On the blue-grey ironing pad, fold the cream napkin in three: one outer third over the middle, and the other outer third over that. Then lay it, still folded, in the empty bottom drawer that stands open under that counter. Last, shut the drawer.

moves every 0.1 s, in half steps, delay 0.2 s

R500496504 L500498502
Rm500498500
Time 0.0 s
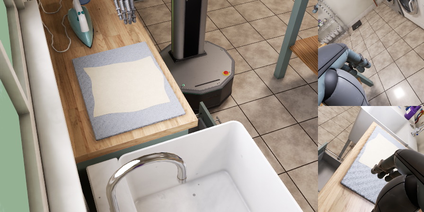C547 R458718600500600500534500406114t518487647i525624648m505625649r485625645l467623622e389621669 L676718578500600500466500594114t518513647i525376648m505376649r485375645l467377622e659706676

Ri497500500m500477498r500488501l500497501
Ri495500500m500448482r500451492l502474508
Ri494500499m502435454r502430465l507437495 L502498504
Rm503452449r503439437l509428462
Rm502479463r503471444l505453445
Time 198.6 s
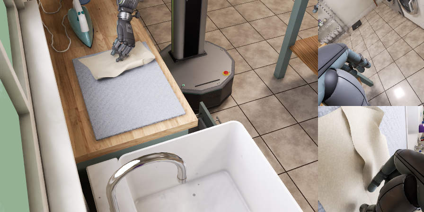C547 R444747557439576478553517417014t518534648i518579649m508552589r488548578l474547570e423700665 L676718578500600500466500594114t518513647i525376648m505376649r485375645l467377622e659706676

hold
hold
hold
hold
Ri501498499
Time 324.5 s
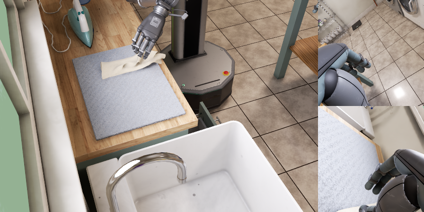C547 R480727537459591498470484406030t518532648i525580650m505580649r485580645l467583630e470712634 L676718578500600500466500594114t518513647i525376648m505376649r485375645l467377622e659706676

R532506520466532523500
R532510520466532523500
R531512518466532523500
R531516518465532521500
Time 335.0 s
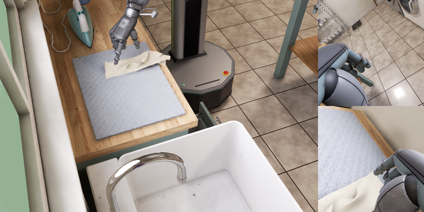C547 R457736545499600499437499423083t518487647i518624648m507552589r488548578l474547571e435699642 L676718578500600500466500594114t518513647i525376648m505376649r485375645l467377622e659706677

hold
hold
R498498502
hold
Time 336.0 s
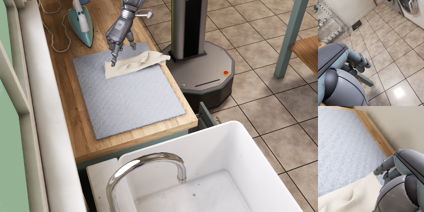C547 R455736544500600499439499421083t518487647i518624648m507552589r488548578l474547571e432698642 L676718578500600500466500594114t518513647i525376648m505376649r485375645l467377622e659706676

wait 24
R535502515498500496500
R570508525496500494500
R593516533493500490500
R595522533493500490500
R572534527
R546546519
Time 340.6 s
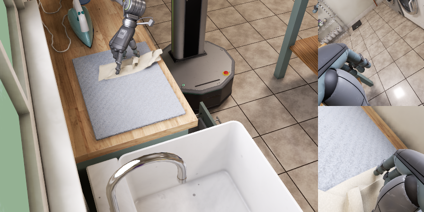C547 R457748544506600496439500421084t518486647i518624648m507552589r488548578l474547571e436703647 L676718578500600500466500594114t518513647i525376648m505376649r485375645l467377622e659706676

hold
hold
hold
Rt499501500
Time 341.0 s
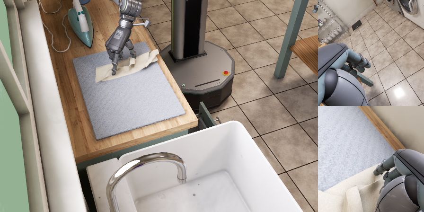C547 R454748543506600496439500421083t518487646i518624648m507552589r488548578l474547571e434701647 L676718578500600500466500594114t518513647i525376648m505376649r485375645l467377622e659706676

hold
hold
Rt500502500
Rt500504501
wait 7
R502480502
R502464502
R502448502
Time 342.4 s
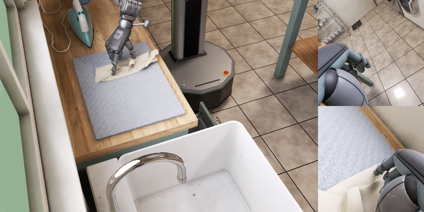C547 R454748543506600496439500421080t518490647i518624648m507552589r488548578l474547571e434701647 L676718578500600500466500594114t518513647i525376648m505376649r485375645l467377622e659706676

R500444504t500497500
R502458504t500496500
R500474504
hold
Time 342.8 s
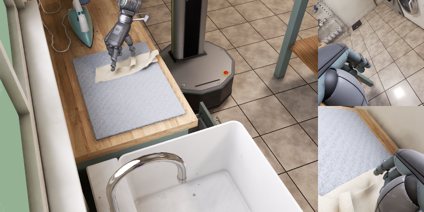C547 R454741543505600496439500421081t518489647i518624648m507552589r488548578l474547571e431698645 L676718578500600500466500594114t518513647i525376648m505376649r485375645l467377622e659706676

hold
hold
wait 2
R510496497498508498500t500505501i500491502
R519494493496516498500t500508501i500488502
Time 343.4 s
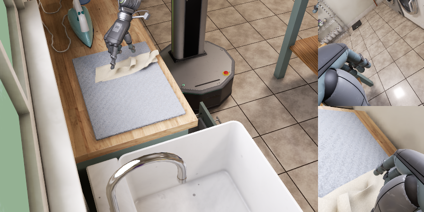C547 R453739543505600496439500421083t518487647i518624648m507552589r488548578l474547571e430697645 L676718578500600500466500594114t518513647i525376648m505376649r485375645l467377622e659706677

R529494490496522496500t500511501i500486501
R531494488496526496500t500510500i500488500
R531494488496526498500t500507500i500490500
R531494490498526498500i500490500
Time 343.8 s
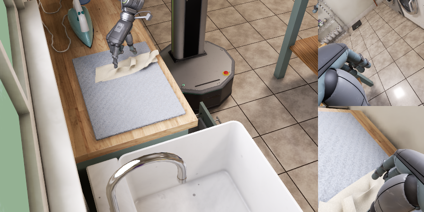C547 R456738541506600494433500426067t518496648i518610649m507552589r488548578l474547571e433699643 L676718578500600500466500594114t518513647i525376648m505376649r485375645l467377622e659706677

R531492488496526498500t500487498i500489500
R531494488496526496500i500489500
R533492487496526496500i500489500
R531494490498526496500t500514501i500495499m500500498r500500499l501500499
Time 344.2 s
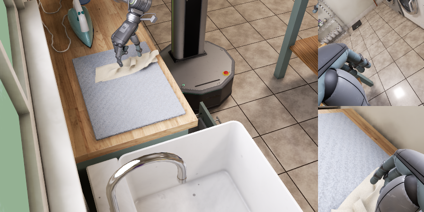C547 R461738539507599491423499437062t518494648i518597649m507552589r488548578l474547571e441702639 L676718578500600500466500594114t518513647i525376648m505376649r485375645l467377622e659706676

R523494492498518498500t500503501i500499500m500500499r500499500l501500500
Rt500504500i500498500r500500501
Rt500501499m500500501r500500501
Rt500507499
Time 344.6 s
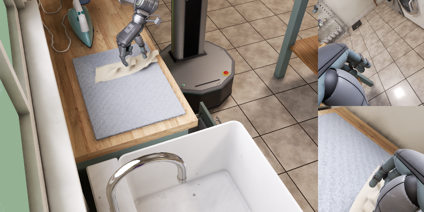C547 R465737537507599488415500447057t518497649i518590649m507552588r488548578l475547571e448704635 L676718578500600500466500594114t518513647i525376648m505376649r485375645l467377622e659706676

Rt500509499
Rt500510500
Rt500510500
Rt500511500
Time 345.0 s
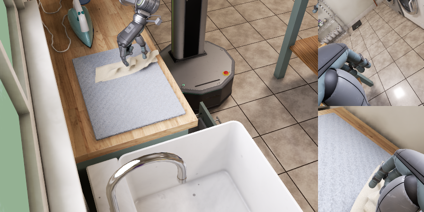C547 R465737537507599488415500447048t518504648i518588649m507552588r488548579l475547571e449705635 L676718578500600500466500594114t518513647i525376648m505376649r485375645l467377622e659706677

Rt500511500
Rt500512500
Rt501511499i501488498m500500499r500500499l500500499
Rt502524495i503473493m500500496r500500496l500500497
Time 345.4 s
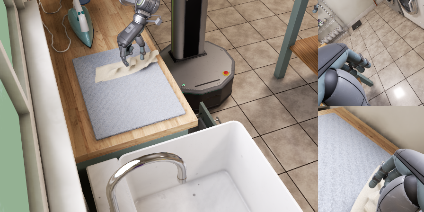C547 R465737537507599488415500447035t518517648i518588649m507552588r488548579l475547571e449705635 L676718578500600500466500594114t518513647i525376648m505376649r485375645l467377622e659706677

R502500504t500499500i499502500m500500501r499500500l500499500
R502514504502500502500t499500500i499507501m500500501r500500501
R502530504504498502500t499490502i498517503l500500502
R502540504504498504500i499506501m500500501
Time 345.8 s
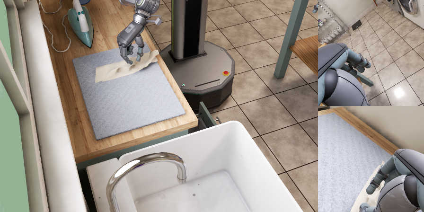C547 R466738537507599488415500447015t519531647i519576647m507552587r488548577l475546570e449705635 L676718578500600500466500594114t518513647i525376648m505376649r485375645l467377622e659706677

R502544504
R502540504
R502534504500500504500
R502520504
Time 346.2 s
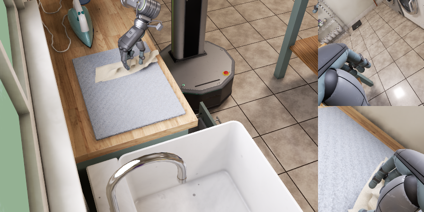C547 R466744537506599490416500446027t518524648i518587649m507552589r488548578l474547571e452706636 L676718578500600500466500594114t518513647i525376648m505376649r485375645l467377622e659706676

hold
hold
hold
Rt500499501i500501500
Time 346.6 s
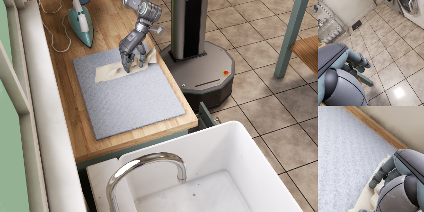C547 R466747537505599491416499446027t518524648i518587649m507552589r488548578l474547571e454708637 L676718578500600500466500594114t518513647i525376648m505376649r485375645l467377622e659706676

R506500504500504500500t500494501i500504500
R510500505500506500500t500490501i500507500
R515502507500508500500t500485500i500509500
R517502509500508500500t500484500i500507500
Rt500485499
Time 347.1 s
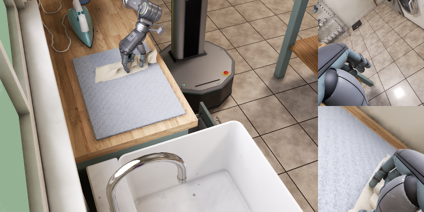C547 R466747537504599491415499448030t518523648i518591649m507552589r488548578l474547571e455708636 L676718578500600500466500594114t518513647i525376648m505376649r485375645l467377622e659706676

Rt500488499
hold
hold
Rt500504501i500496500m500500499l500500499
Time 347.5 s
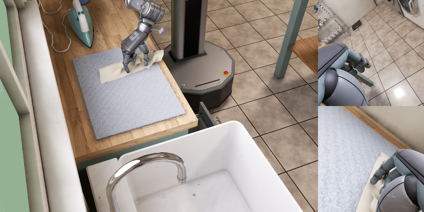C547 R468747538504599491413499450047t518510647i518598649m507552589r488548578l474547571e457709636 L676718578500600500466500594114t518513647i525376648m505376649r485375645l467377622e659706676

Rt500513500i500489499m500500497r500500497l501500497
Rt500520499i501483498m500500496l501500498
R504500504t501515499i501490499l501500498
R507500508500498500500t500499501i500506501m500500501r500500501l500500501
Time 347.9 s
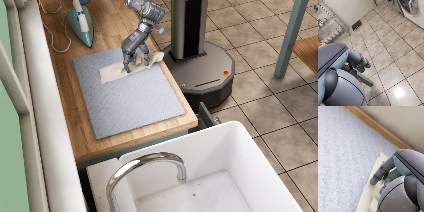C547 R468747538505599491413499451045t518510648i518594649m507552588r488548578l474547570e457709636 L676718578500600500466500594114t518513647i525376648m505376649r485375645l467377622e659706676

R511500509t500484501i499521502m500500503r500500502l500500502
R513500509500500500500t500480501i499523501
R513500509500502500500t499480500m500500502r500500502
Rt499484499i500507499
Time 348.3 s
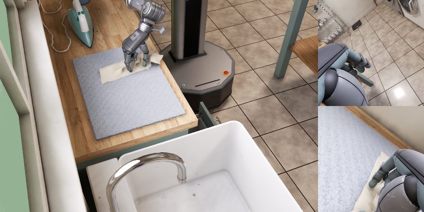C547 R469747539505599491413499450035t518519648i518593649m507552587r488548577l475547570e457710636 L676718578500600500466500594114t518513647i525376648m505376649r485375645l467377622e659706676

Rt499487499
hold
hold
Rt500498499i500499500
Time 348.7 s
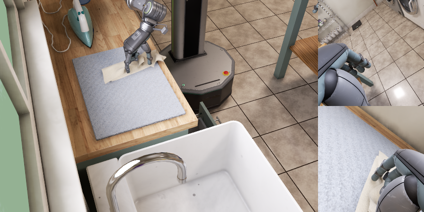C547 R470748539505599491413500451061t518501648i518608649m507552588r488548579l475547571e458710637 L676718578500600500466500594114t518513647i525376648m505376649r485375645l467377622e659706676

Rt500506501i500493501m500500499r500500499
R500488502t501514502i501487501m500500497r500500497l500500497
R496470500t501520501i501482500m500500496r500500496l501500497
R494454498t501515501i501488500m500500496
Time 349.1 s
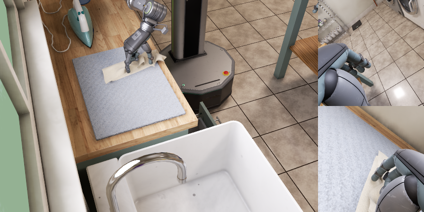C547 R470748539505599491413500451062t518499648i518606649m507552588r488548578l475547571e458710637 L676718578500600500466500594114t518513647i525376648m505376649r485375645l467377622e659706676

R492444499t499495499i499511500m500500503r500500502l500500502
R494452500t499489499i499516500m500500504
hold
hold
